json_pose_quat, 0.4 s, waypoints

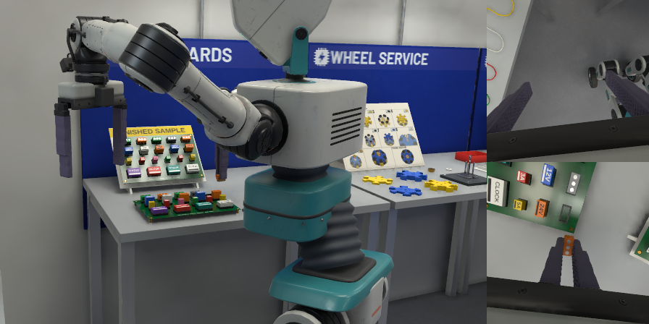R 495 -330 81, 0 -1 -100, 91 -42 0, 15. L 309 391 269, 0 0 -100, 0 -100 0, 128. Base. Camera -524 1145 529, 52 -82 -22, -84 -54 3
{"right": {"position": [0.495, -0.330, 0.081], "rotation": [0.002, 0.842, 0.540, -0.004], "gripper": 0.015}, "left": {"position": [0.309, 0.391, 0.269], "rotation": [0.001, -1.000, -0.001, -0.001], "gripper": 0.128}, "base": [0.000, 0.000, 0.000]}

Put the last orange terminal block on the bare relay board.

{"right": {"position": [0.502, -0.287, 0.049], "rotation": [0.002, 0.875, 0.484, -0.003], "gripper": 0.000}, "left": {"position": [0.309, 0.391, 0.270], "rotation": [0.000, -1.000, -0.001, -0.001]}}
